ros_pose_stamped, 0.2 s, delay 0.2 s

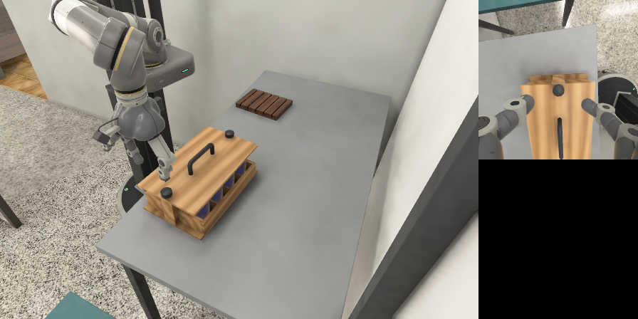R 608 -405 253, 0 1 -100, -100 -6 0, 69, tips 0 -47 176, 30 124 157, 0 45 178, -30 120 161. Base. Camera 1117 -679 741, -49 57 -66, 76 65 0
pose: {position: {x: 0.6080, y: -0.4047, z: 0.2534}, orientation: {x: -0.727, y: 0.687, z: 0.002, w: 0.002}}
gripper: {position: 0.0689}
thumb: {thumb_x: 0.0000, thumb_y: -0.0471, thumb_z: 0.1760}
index: {index_x: 0.0303, index_y: 0.1244, index_z: 0.1572}
middle: {middle_x: 0.0000, middle_y: 0.0451, middle_z: 0.1780}
ring: {ring_x: -0.0303, ring_y: 0.1202, ring_z: 0.1610}
base: {forward: 0.0000, left: 0.0000, turn_left: 0.000}

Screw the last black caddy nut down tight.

pose: {position: {x: 0.6084, y: -0.4086, z: 0.2660}, orientation: {x: -0.726, y: 0.687, z: 0.003, w: 0.000}}
gripper: {position: 0.0698}
thumb: {thumb_x: 0.0000, thumb_y: -0.0482, thumb_z: 0.1760}
index: {index_x: 0.0303, index_y: 0.1247, index_z: 0.1568}
middle: {middle_x: 0.0000, middle_y: 0.0455, middle_z: 0.1780}
ring: {ring_x: -0.0303, ring_y: 0.1260, ring_z: 0.1563}
